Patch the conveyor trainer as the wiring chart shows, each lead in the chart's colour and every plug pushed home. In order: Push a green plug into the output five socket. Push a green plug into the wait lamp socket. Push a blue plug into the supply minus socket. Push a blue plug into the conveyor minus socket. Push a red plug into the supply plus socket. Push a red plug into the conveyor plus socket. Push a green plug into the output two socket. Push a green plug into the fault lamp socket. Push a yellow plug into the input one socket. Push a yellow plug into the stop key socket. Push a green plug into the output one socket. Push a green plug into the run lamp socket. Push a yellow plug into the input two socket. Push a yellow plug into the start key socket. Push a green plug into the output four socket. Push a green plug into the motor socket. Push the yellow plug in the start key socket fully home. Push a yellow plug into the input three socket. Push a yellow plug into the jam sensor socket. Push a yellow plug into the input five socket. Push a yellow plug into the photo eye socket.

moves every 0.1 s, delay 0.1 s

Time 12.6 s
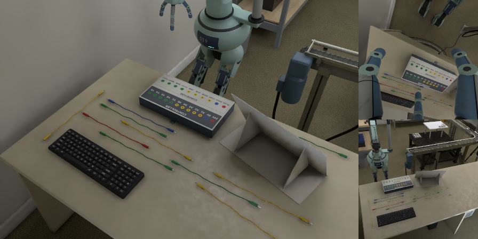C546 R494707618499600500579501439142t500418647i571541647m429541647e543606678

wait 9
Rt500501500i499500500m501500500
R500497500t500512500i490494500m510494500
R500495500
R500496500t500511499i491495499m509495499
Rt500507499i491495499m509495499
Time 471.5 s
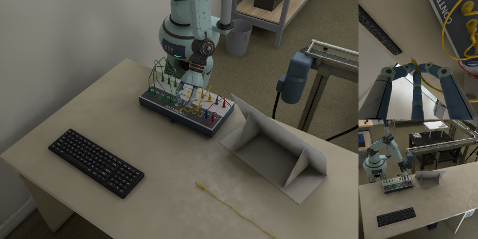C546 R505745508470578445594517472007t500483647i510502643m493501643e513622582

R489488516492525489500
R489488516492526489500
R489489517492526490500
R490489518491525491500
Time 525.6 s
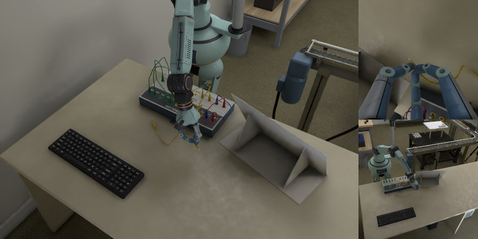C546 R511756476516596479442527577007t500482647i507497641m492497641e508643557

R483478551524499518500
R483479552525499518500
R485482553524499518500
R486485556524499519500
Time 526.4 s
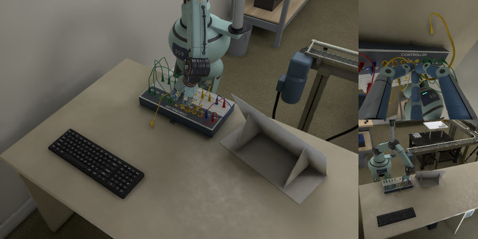C546 R499745521471589536446454570007t500482647i507497641m492497641e515633563

R496525541513499510500
R498531526509500507500
R499527514
R499520509502500501500
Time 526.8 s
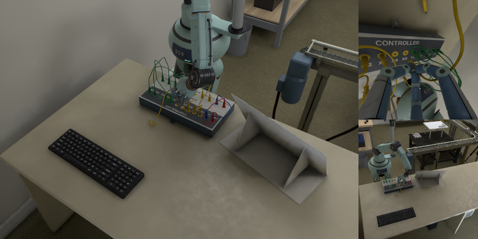C546 R497756537460577550453436561007t500482647i507497641m492497641e518639559

R499510505
hold
R500501500
hold
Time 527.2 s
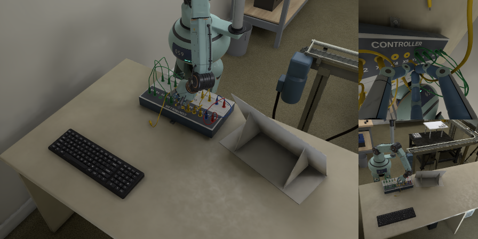C546 R497760538460577550453436560007t500482647i507497641m492497641e518642557

hold
hold
hold
hold
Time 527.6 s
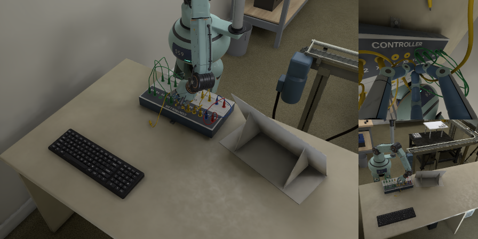C546 R497760538460577550453436560007t500482647i507497641m492497641e518642557

hold
hold
hold
hold
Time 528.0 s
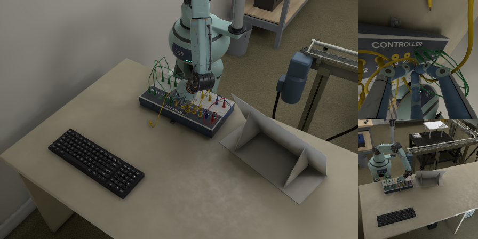C546 R497760538460577550453436560007t500482647i507497641m492497641e518642557

hold
R499501501
R498503501
R498504502
R498505501
R499504501
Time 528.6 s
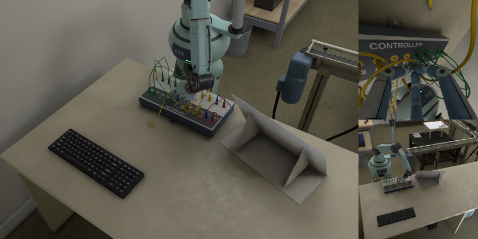C546 R496761539460577550453436560007t500482647i507497641m492497641e518643557

R500503500
R500503500
R500504500
R500504500
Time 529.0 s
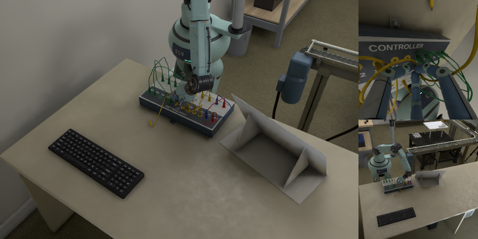C546 R496763539460577550453436560007t500482647i507497641m492497641e518644556

R501504500
R501504500
R501504500
R500505499
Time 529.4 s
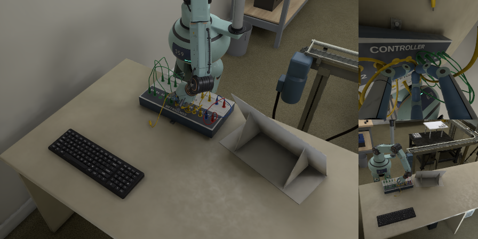C546 R496764539460577550453436560006t500482647i507498641m492498641e518645556

R499499500
hold
hold
hold
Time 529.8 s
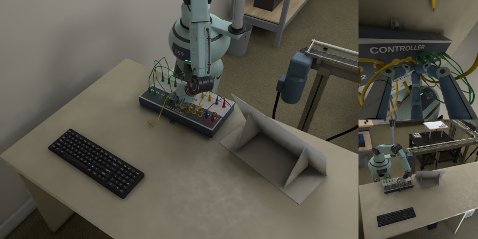C546 R496764539460577550453436560006t500482647i507498641m492498641e518645556

hold
hold
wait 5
R501501500
R501503500
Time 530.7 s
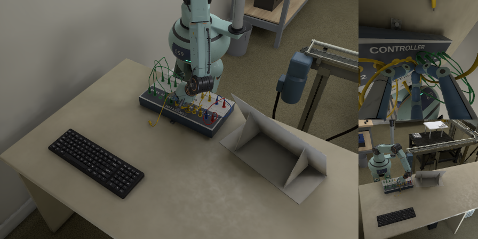C546 R496764539460577550453436560006t500482647i507498641m492498641e518645556

R501505500
R501506499
R501507499
R501508500
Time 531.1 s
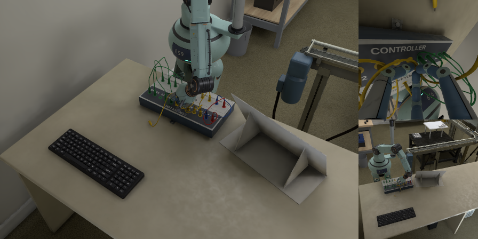C546 R496765539460576550453436560006t500483647i507499641m492499641e518646555

R500509500
R500510500i484493489
R500508500
Ri484494489
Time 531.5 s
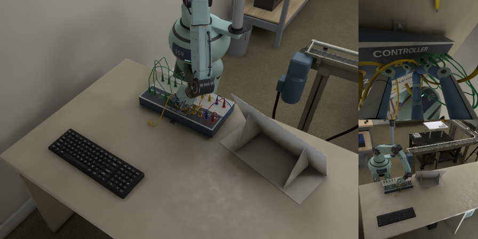C546 R497766538460576550453435560006t500483647i507501641m492501642e519648554

hold
hold
R499504501t500497500i508508505m491509505
R499501501i514511506m487512506
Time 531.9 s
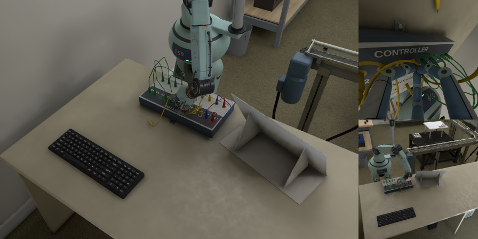C546 R497767538460576550453435560006t500483647i508502641m492502642e519648554

R499500501i516513507m485513507
R499498501t500498499i511508504m491507503
R500497500i501501500m499500500
R501495499i497498499m503497499
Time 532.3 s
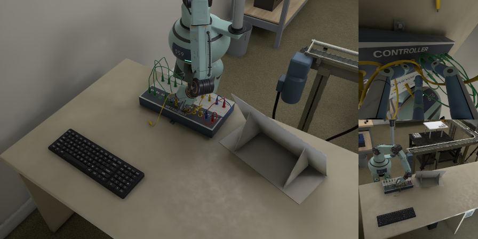C546 R497766539460577550453436560030t500480647i521513648m479513648e518647555

R503492497i496497499
R505489494
R507483490t500500501
R509477488
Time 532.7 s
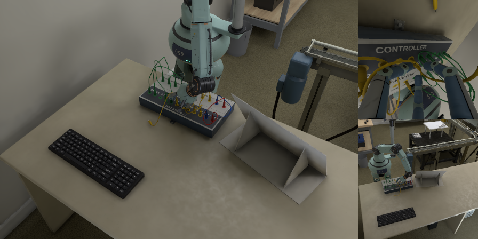C546 R498763537460577550453436560026t500479646i518511647m482511647e519645556

R508474488497501498500
R504473488493502494500
R498473487487503489500
R494475486482504486500
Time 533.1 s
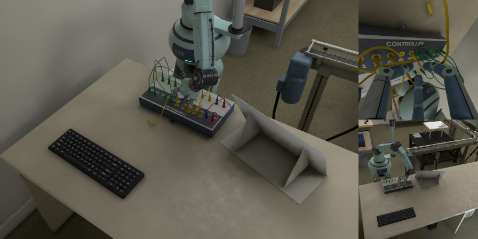C546 R501752532464581547451441564025t500480647i518510647m482510647e519637560

R488478485478505484500
R483483485478505484500
R479486484481504487500
R478489483486503491500
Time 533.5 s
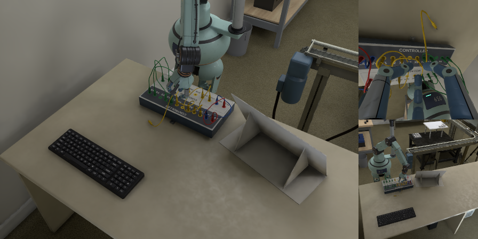C546 R497744525486597521446474580025t500479647i518510647m482510647e510622572

R481492485492502495500
R486495488
R493498494
R498499498
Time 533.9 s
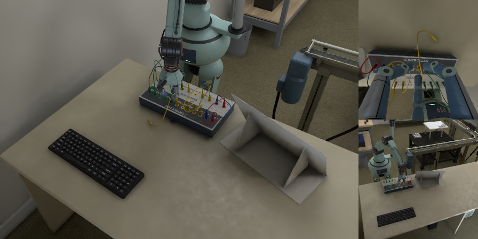C546 R489740519495600508447490584025t500479647i518510647m482510647e504619575

hold
hold
hold
hold
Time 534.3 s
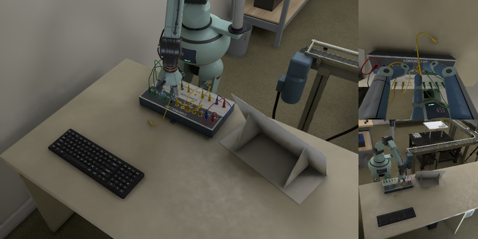C546 R488739518495599508447490584025t500479647i518510647m482510647e504619575

R499491500499495499500t500504500i496498500m504498500
R497483499498490498500t500509496i490494495m510494495
R494482499497483497500t500504500i497498500m503498500
R492487499496477496500t500510495i487493493m513493493
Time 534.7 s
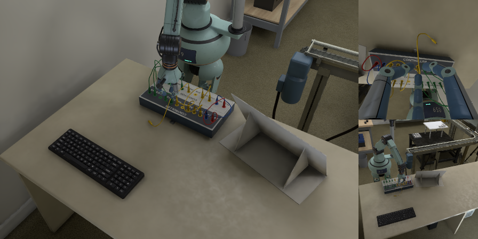C546 R488736518495600507441492580018t500483646i515508646m486508646e503617578

R491497498496474495500t500497501i503502501m497502501
R491506497496474495500t500497501i503502502m497502502
R492512497497475495500t500495503
R492512498497476495500
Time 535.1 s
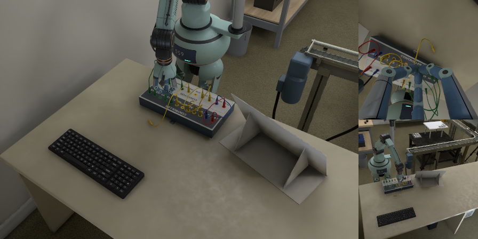C546 R484734517501600500415500553011t500485645i511507645m489506645e501616580

R493511499497475494500
R493511499498475493500
R494511498499474493500
R493512498499473493500
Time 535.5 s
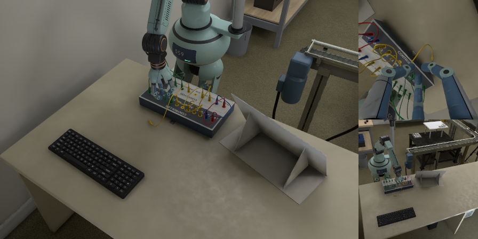C546 R482739516509600498402510519016t500484647i514508647m486508647e496619578

R494511498499473493500
R494511498500473493500
R494511498501472494500
R494511498502473494500
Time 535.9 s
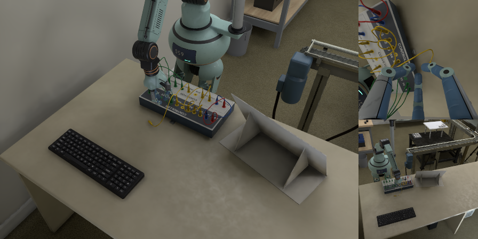C546 R479744515520598506406521474016t500484647i514508647m486508647e490628572

R495511498503473494500
R495512498503473494500
R495512498504473495500
R495512497504473495500
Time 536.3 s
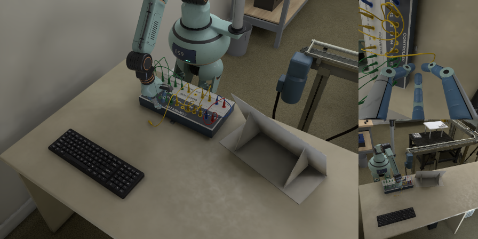C546 R477748515524596517423529443016t500484647i514508647m486508647e488636567

R495512497505473496500
R495512497506472496500
R496512497506473497500
R496513498506473498500
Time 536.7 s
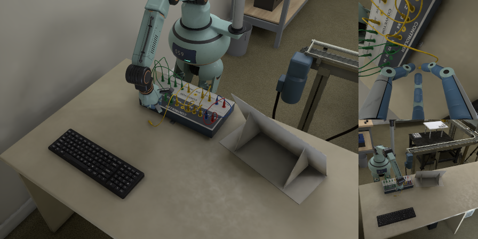C546 R474753514519592534454539420016t500484647i514508647m486508647e488648560

R496514498506473498500
R496514497506473499500
R496515498506473500500
R497516498506472500500
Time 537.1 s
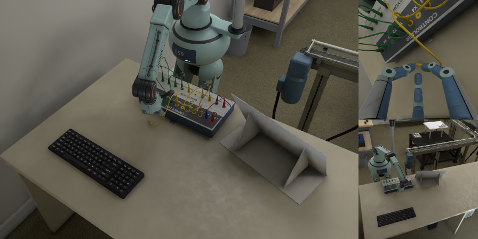C546 R472760513503587549495549413016t500484647i514508647m486508647e492663554

R497517498507473501500
R497518498506474502500
R498519498505477502500
R499520499504482502500
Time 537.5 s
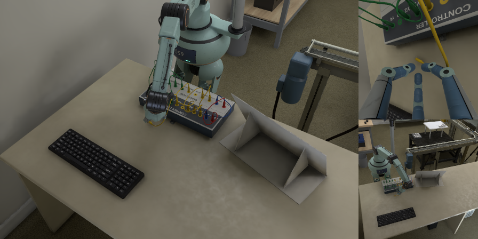C546 R470767512481582554528557422016t500484647i514508647m486508647e498671550

R500520500502490501500
R500517500
R500511501
hold
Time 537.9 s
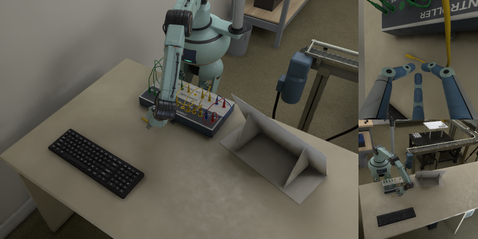C546 R469775512474580553536559428016t500484647i514508647m486508647e500677549

R500500500
hold
R500500500500499500500
R498502503501496501500
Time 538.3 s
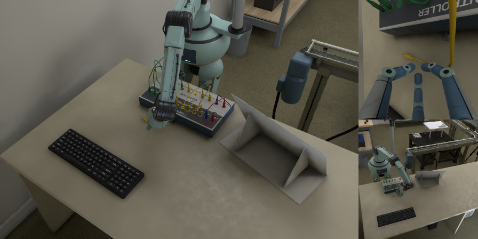C546 R469775512473581553537559428016t500484647i514508647m486508647e500676549

R496503506501493501500
R494504510502490502500
R493505512503488502500
R493507513503486502500
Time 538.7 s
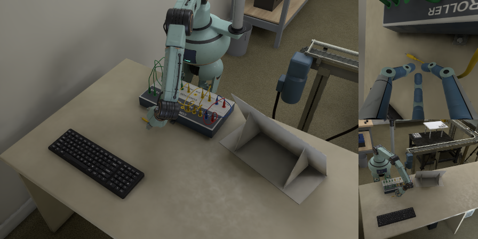C546 R467777515466579552543562434016t500484647i514508647m486508647e500674549

R493507513503486503500
R492507513502487503500
R491508513502489502500
R490509512502493501500
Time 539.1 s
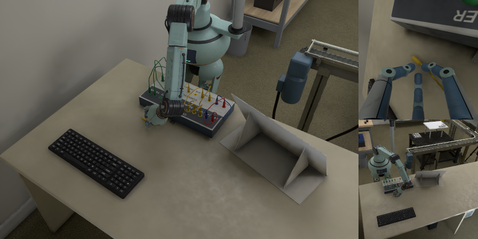C546 R463780522452575546554566448016t500484647i514508647m486508647e502669550

R491509509
R494510505
R498510502
R500511501
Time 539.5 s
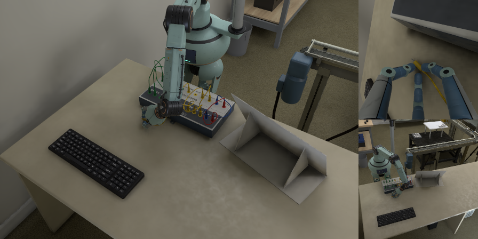C546 R460784524451574545555567450015t500484647i514507646m486507646e500672550

R500512500
R499513501
R499514502i502506502m498506502
Ri501510504m498510504
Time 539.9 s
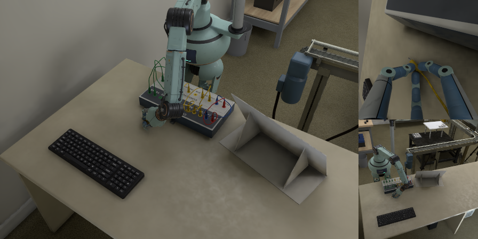C546 R461786523450574545554567450013t500483647i514499644m487499643e501674549

Ri501513504m497513504
Rt500502499i502515505m497515505
Ri502517505m496517506
Ri486501496m514501496
Ri479497488m520497488
hold
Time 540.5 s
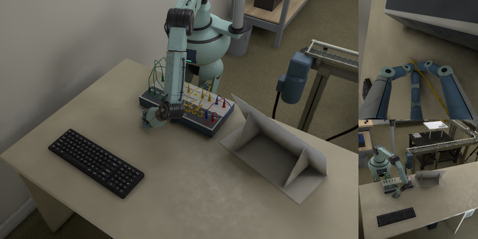C546 R461786523450574545554567450013t500483647i513498643m488498643e501674549

Rm516498489
Rm517498489
R497508503499500499500
hold
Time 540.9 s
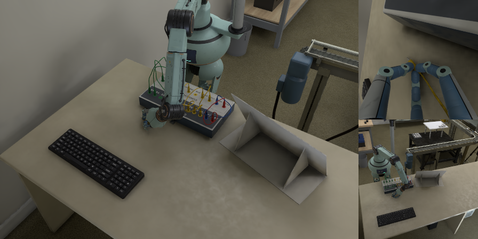C546 R461787523450573546554568450009t500480647i510497641m493497641e501675549

hold
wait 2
R497495503498503498500
R497481502496507497500
R497471500492514495500
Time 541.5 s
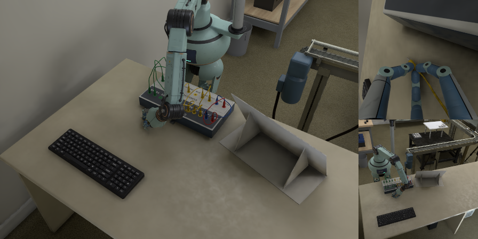C546 R460785524452575546553567448008t500482647i510498642m493498641e500671550

R499467499490521493500
R500470499490525491500
R499473499490526491500
R498475500490526491500
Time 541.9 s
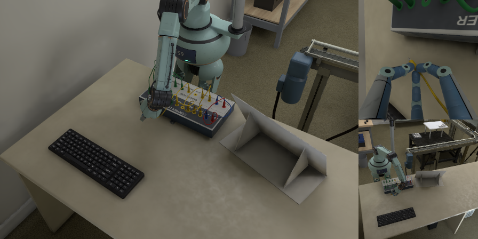C546 R460774524471584546542554427008t500482647i510498642m493498641e494660554

R499476501491526490500
R500477501491526489500
R500478501492526489500
R501479502493527488500
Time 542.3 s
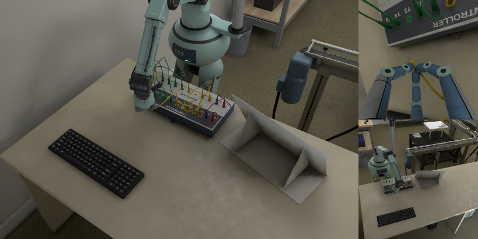C546 R461762524503593537513536408008t500482647i510498642m493498641e483648562

R502480503494527488500
R502481504494526488500
R503482504495526487500
R504483504495526487500
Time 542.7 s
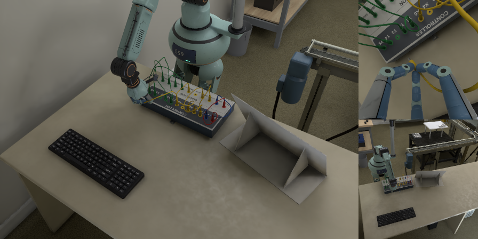C546 R462755525528593523485528405008t500482647i510498642m493498641e478642568

R504484505496526486500
R505484506497526486500
R505485506498525486500
R506485506498525485500
